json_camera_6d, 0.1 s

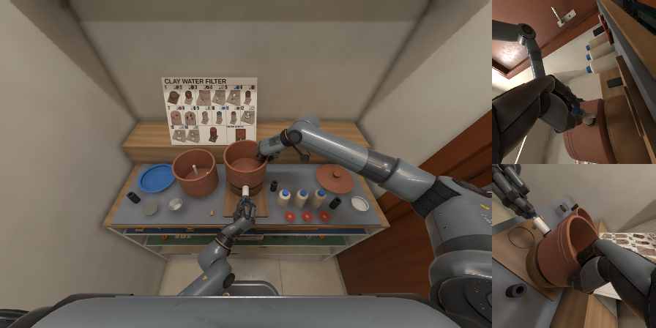R 87 -19 694, 0 42 91, -100 0 0, 3, tips 16 37 123, 24 56 124, 6 57 124, -14 61 121. L -4 149 636, 4 -75 66, -90 26 34, 11, tips 17 -32 123, 25 -60 124, 6 -58 124, -14 -43 56. Base. Head 0 50. Camera 710, 0 -64 -77
{"right": {"position": [0.087, -0.019, 0.694], "rotation": [0.003, 0.906, -0.424, -1.000, 0.001, -0.005], "gripper": 0.003, "thumb": [0.016, 0.037, 0.123], "index": [0.024, 0.056, 0.124], "middle": [0.006, 0.057, 0.124], "ring": [-0.014, 0.061, 0.121]}, "left": {"position": [-0.004, 0.149, 0.636], "rotation": [0.425, 0.608, 0.671, -0.904, 0.255, 0.342], "gripper": 0.011, "thumb": [0.017, -0.032, 0.123], "index": [0.025, -0.060, 0.124], "middle": [0.006, -0.058, 0.124], "ring": [-0.014, -0.043, 0.056]}, "base": [0.000, 0.000, 0.000], "head": [0.000, 0.873]}

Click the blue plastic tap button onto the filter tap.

{"right": {"position": [0.087, -0.018, 0.696], "rotation": [0.001, 0.905, -0.426, -1.000, 0.000, -0.003], "gripper": 0.000, "thumb": [0.020, 0.060, 0.114], "index": [0.023, 0.043, 0.119], "middle": [0.006, 0.050, 0.121], "ring": [-0.014, 0.057, 0.120]}, "left": {"position": [-0.004, 0.147, 0.638], "rotation": [0.426, 0.605, 0.673, -0.904, 0.256, 0.342], "gripper": 0.000, "thumb": [0.020, -0.056, 0.114], "index": [0.024, -0.049, 0.120], "middle": [0.006, -0.046, 0.119], "ring": [-0.014, -0.043, 0.056]}, "base": [0.000, 0.000, 0.000], "head": [0.003, 0.872]}
